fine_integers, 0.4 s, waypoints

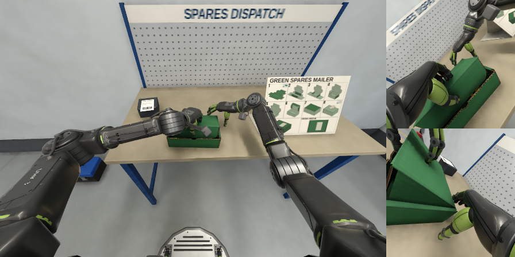R 644 -133 61, 14 24 -96, 49 83 28, 95, tips 15 -8 124, 21 101 125, 4 102 126, -13 102 122, -28 98 106. L 529 -16 124, 30 -13 -94, -87 37 -33, 50, tips 15 -13 125, 21 -78 125, 4 -77 125, -12 -73 122, -27 -75 109. Base. Head 0 45. Camera 104 -1 534, 70 0 -71, 0 -100 0
64390,-13281,6125,7993,29292,4168,9458,1464,-789,12430,2091,10142,12511,441,10195,12578,-1282,10226,12177,-2753,9810,10555,52933,-1632,12369,-16112,24496,-4191,5018,1543,-1268,12462,2074,-7825,12540,410,-7747,12511,-1245,-7337,12182,-2733,-7514,10947,0,0,0,-13,7867

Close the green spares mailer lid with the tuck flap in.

64316,-13355,6153,7728,29354,4207,9478,1469,-794,12446,2091,10167,12510,447,10217,12576,-1277,10247,12173,-2770,10027,10472,52809,-1551,11815,-16364,24708,-3597,3755,1543,-1573,12470,2074,-7925,12540,399,-7711,12528,-1250,-7412,12183,-2741,-7579,10946,17,4,3,-18,7867
